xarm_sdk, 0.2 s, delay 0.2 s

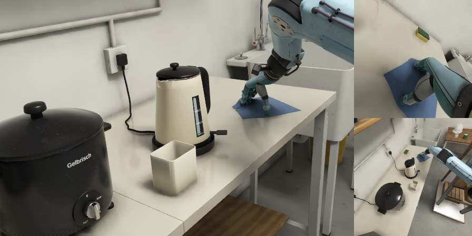R -218 -718 835, -2 -4 -100, -31 -95 4, 96, tips 17 -8 123, 21 106 124, 4 106 125, -13 107 121, -28 104 102. Camera 865 -147 1276, -71 -61 -36, -63 78 -7
arm.set_servo_cartesian([-218.5, -718.0, 835.1, 177.5, 0.1, -18.1])
arm.set_gripper_position(850)
arm.move_thumb(17.5, -7.8, 123.4)
arm.move_index(21.1, 105.9, 124.1)
arm.move_middle(3.9, 106.4, 125.3)
arm.move_ring(-12.7, 107.0, 121.2)
arm.move_little(-27.7, 103.9, 102.5)

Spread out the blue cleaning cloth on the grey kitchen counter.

arm.set_servo_cartesian([-216.5, -717.2, 832.4, 177.7, -0.2, -18.0])
arm.move_thumb(18.2, -8.4, 123.0)
arm.move_index(21.1, 105.1, 124.1)
arm.move_middle(3.9, 107.2, 125.3)
arm.move_ring(-12.6, 107.1, 121.2)
arm.move_little(-27.6, 104.1, 102.4)
